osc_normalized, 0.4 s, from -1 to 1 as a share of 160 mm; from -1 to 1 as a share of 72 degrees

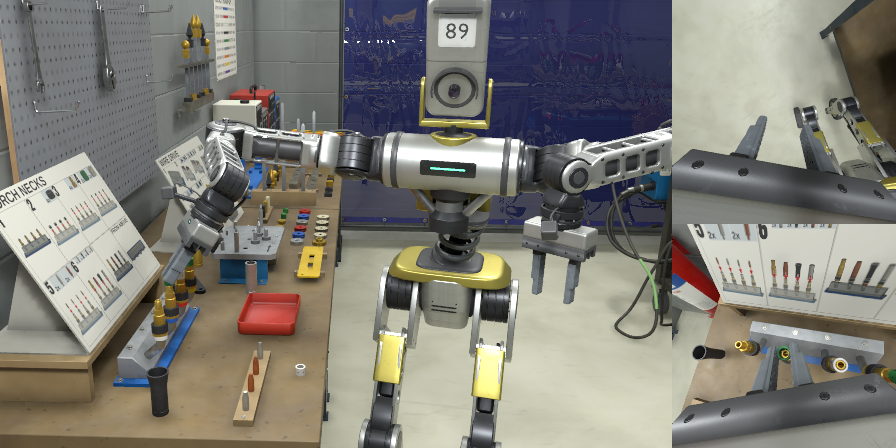R 468 -467 165, 35 -46 -82, -80 -60 0, 17. L 375 223 182, 0 0 -100, -46 -89 0, 47. Base. Camera 1493 156 618, -92 -27 -29, -28 96 1

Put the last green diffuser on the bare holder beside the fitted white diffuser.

[0.000, 0.001, -0.087, 0.000, 0.000, 0.000, 0.82, 0.000, 0.000, 0.000, 0.000, 0.000, 0.000, 0.14, 0.000, 0.000, 0.000]
